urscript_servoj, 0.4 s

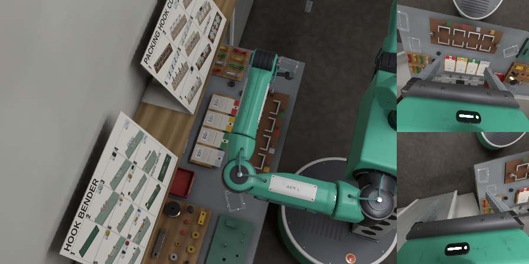R joints -15 88 37 112 97 -112 25, 412 -537 310, -1 0 -100, 4 100 0, 110. L joints 94 9 -77 97 -84 103 -91, 496 -71 297, 0 0 -100, 0 100 0, 110. Torso joints 598. Base. Camera 387 742 1755, 17 -38 -91, -95 -31 -4
servoj([-0.2558, 1.5372, 0.6536, 1.9613, 1.6987, -1.9517, 0.4448]) # right
rq_move(0) # right
servoj([1.6448, 0.1486, -1.3389, 1.6848, -1.4694, 1.8029, -1.5851]) # left
rq_move(0) # left
set_torso([0.598])
set_base([0.000, 0.000, 0.0000])

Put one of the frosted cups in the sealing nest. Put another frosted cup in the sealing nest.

servoj([0.0492, 1.4892, 0.2337, 1.9906, 1.6157, -1.8663, 0.5128]) # right
servoj([1.6425, 0.1486, -1.3388, 1.6855, -1.4715, 1.8029, -1.5848]) # left
set_torso([0.599])
